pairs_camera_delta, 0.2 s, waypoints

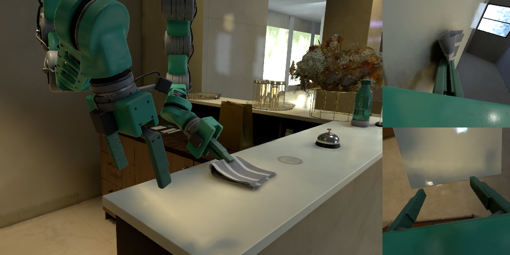R -87 72 512, 19 88 44, 75 16 -64, 104. L 108 100 795, 64 63 -45, 39 -76 -51, 4. Base. Camera 515, 2 -98 -22

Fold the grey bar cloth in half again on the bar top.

R: position x=+0 y=+0 z=+0 | L: position x=+0 y=-6 z=-1 rotation rx=+0.0 ry=+0.0 rz=+0.0 grip=+14 | base forward=+0 left=+0 turn_left=+0.0
